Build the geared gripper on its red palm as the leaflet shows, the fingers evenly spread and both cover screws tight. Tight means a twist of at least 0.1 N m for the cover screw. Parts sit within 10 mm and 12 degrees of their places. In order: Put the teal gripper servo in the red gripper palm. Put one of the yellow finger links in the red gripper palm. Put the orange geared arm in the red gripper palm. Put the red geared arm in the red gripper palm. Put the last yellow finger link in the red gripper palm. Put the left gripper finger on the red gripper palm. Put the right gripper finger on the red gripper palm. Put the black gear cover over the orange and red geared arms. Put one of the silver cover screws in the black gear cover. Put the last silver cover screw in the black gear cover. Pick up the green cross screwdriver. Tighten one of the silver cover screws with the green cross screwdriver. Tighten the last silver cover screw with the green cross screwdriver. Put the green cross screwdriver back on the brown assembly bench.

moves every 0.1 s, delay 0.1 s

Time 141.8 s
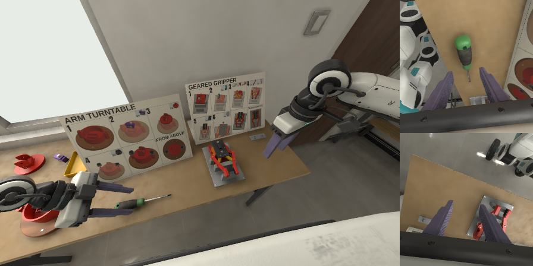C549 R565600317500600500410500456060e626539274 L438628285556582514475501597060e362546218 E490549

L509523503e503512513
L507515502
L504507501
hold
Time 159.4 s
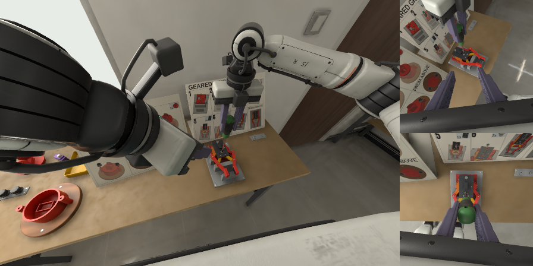C549 R525589334500600500599500510033e593535306 L498565299539581544575499434052e399526283 E490549

R499503499500545500500
R500503500500554500500e500497499
R500503500499557500500
R500503500500559500500
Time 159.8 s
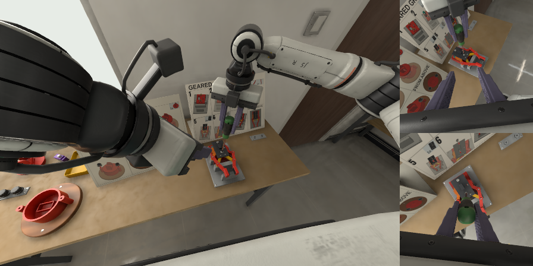C549 R525590334500600500584500446033e593535306 L498566300539581544575500434052e399526283 E490549

R499503500500559500500
R500503500500558500500
R500503500500558500500
R500503500500558500500
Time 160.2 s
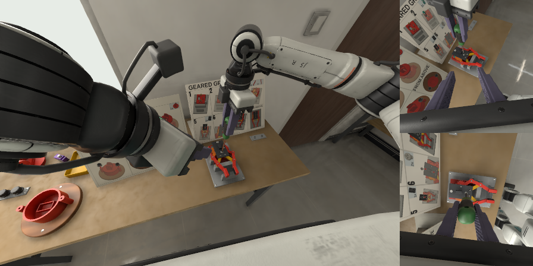C549 R525590334500600500522500403033e593535306 L498566299539581544575499434052e399526283 E490549

R500503500500558500500e501497499
R500503501500559500500
R500503501499559500500
R500503501500558500500
